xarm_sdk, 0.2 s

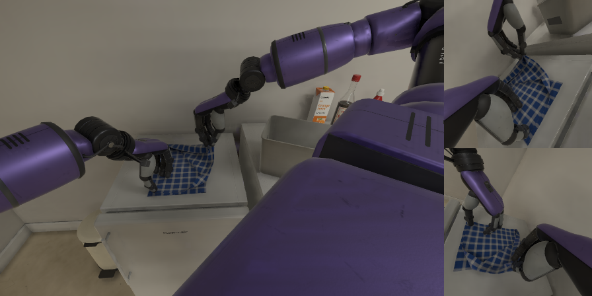R 626 -585 131, 0 0 -100, 98 17 0, 0, tips 27 77 214, 36 99 219, 7 97 217, -22 95 213, -49 99 191. L 694 -353 30, 1 -3 -100, -38 93 -3, 58, tips 26 -40 218, 36 -124 220, 7 -124 220, -22 -125 213, -48 -129 191. Head -49 34. Camera 118 -67 605, 53 -62 -57, -75 -66 1
right.set_servo_cartesian([626.0, -584.6, 130.7, -180.0, 0.0, 100.0])
right.set_gripper_position(0)
right.move_thumb(26.6, 77.3, 214.4)
right.move_index(36.1, 99.4, 219.0)
right.move_middle(7.2, 96.7, 217.5)
right.move_ring(-22.3, 95.0, 212.6)
right.move_little(-48.7, 98.7, 191.2)
left.set_servo_cartesian([693.5, -352.5, 30.3, -178.3, 0.0, -157.8])
left.set_gripper_position(292)
left.move_thumb(26.0, -40.1, 217.9)
left.move_index(36.4, -123.7, 219.6)
left.move_middle(7.2, -124.2, 219.5)
left.move_ring(-21.8, -124.7, 212.5)
left.move_little(-47.8, -128.7, 191.1)
head.move(-48.9, 34.4)

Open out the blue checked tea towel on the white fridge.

right.set_servo_cartesian([625.8, -584.9, 131.3, -180.0, 0.0, 100.0])
right.set_gripper_position(2)
right.move_thumb(29.6, 97.8, 205.9)
right.move_index(35.3, 84.1, 213.6)
right.move_middle(7.4, 92.2, 215.6)
right.move_little(-48.6, 99.1, 191.2)
left.set_servo_cartesian([693.3, -352.6, 29.9, -178.1, 0.0, -157.9])
left.set_gripper_position(283)
left.move_thumb(26.9, -41.1, 217.9)
left.move_index(36.4, -122.7, 219.6)
left.move_middle(7.2, -122.2, 219.5)
left.move_ring(-21.8, -123.7, 212.5)
left.move_little(-47.8, -126.7, 191.1)
